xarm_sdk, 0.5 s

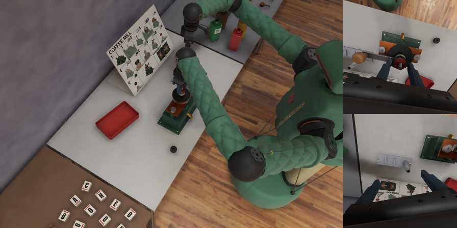R 716 -188 247, 0 0 -100, 0 100 0, 110. L 714 68 235, 0 0 -100, 38 92 0, 44. Camera 691 897 1384, 4 -51 -86, -99 -15 4
right.set_servo_cartesian([715.9, -188.4, 247.2, -180.0, -0.1, 180.0])
right.set_gripper_position(850)
left.set_servo_cartesian([714.2, 68.4, 235.5, 179.9, -0.1, 157.6])
left.set_gripper_position(337)

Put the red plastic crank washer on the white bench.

right.set_servo_cartesian([716.1, -188.2, 247.1, -179.9, -0.1, 180.0])
left.set_servo_cartesian([714.2, 67.9, 232.0, 180.0, -0.1, 157.6])
left.set_gripper_position(314)
